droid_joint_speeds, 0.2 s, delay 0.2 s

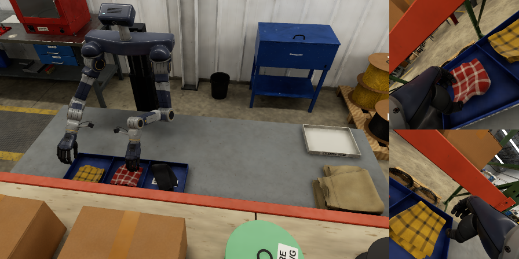R joints 32 44 -55 89 10 -65 31, 642 -166 134, 31 0 -95, 95 0 31, 40, tips 15 19 125, 21 74 126, 4 74 126, -13 75 122, -27 77 110. L joints 9 30 -25 89 -1 -76 20, 588 135 67, 7 0 -100, -100 -4 -7, 50, tips 15 -14 124, 21 -80 125, 4 -80 125, -13 -81 122, -27 -82 109. Torso joints 591. Base. Camera 1393 618 1183, -71 -12 -70, -15 99 -2

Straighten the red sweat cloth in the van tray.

[0.00, 0.00, 0.00, 0.00, 0.00, 0.00, 0.00, 0.58, 0.000, 0.000, 0.000, 0.000, 0.000, 0.000, 0.000, 0.000, 0.000, 0.000, 0.000, 0.000, 0.000, 0.000, 0.000, -0.02, 0.00, -0.01, -0.05, -0.01, 0.02, 0.01, 0.48, 0.000, 0.000, 0.000, 0.000, 0.000, 0.000, 0.000, 0.000, 0.000, 0.000, 0.000, 0.000, 0.000, 0.000, 0.000, 0.000, 0.000, 0.000, 0.00]
